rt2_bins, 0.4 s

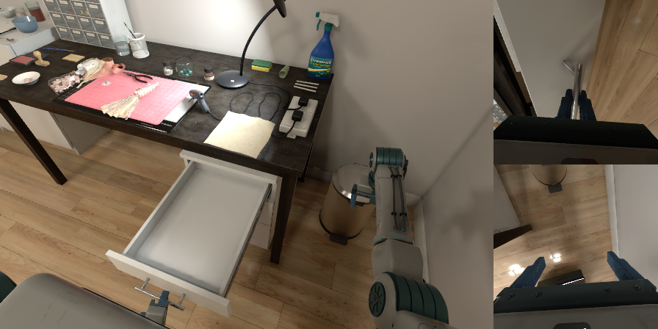R 714 -168 669, -1 -16 -99, -14 -98 16, 110. L 289 358 511, 77 34 -54, -57 0 -82, 12. Head 21 46. Camera 129 32 1371, 65 25 -72, 36 -93 0

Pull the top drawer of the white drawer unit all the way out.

0 128 128 128 128 128 128 0 133 131 127 131 128 127 237 128 128
